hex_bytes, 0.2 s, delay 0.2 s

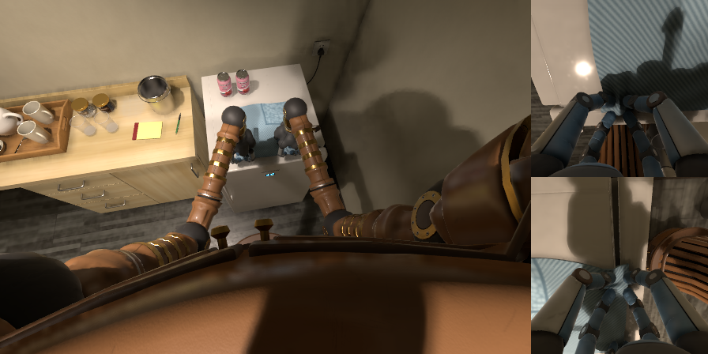R 101 923 501, 0 100 1, -60 1 -80, 26, tips 0 -23 179, 23 0 179, 0 23 179, -25 1 179. L -105 924 469, 0 100 1, 60 -1 80, 26, tips 0 22 179, 22 0 178, 0 -23 179, -23 0 179. Camera 1793, 0 93 37, 100 0 0

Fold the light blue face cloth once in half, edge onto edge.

7E27FD7FF800800800F1A80081E80A7D68008038007D68037E28067FF8068187FF800800800E898008008007D08007F78008297F682A8007F6
